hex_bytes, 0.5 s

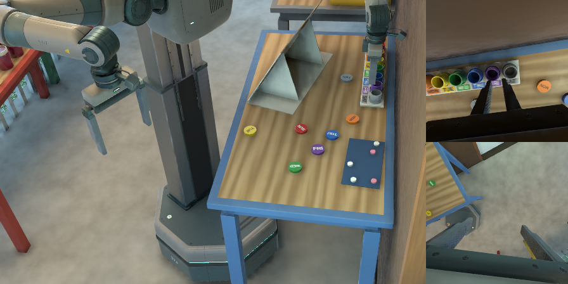R -322 897 1040, 0 100 0, -74 0 -68, 128. L 447 1277 1677, 0 100 1, -24 1 -97, 26. Base. Camera 1356, -8 67 74, 99 11 0

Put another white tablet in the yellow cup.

80180580280080080000074FE098927F87F5819C36800800800
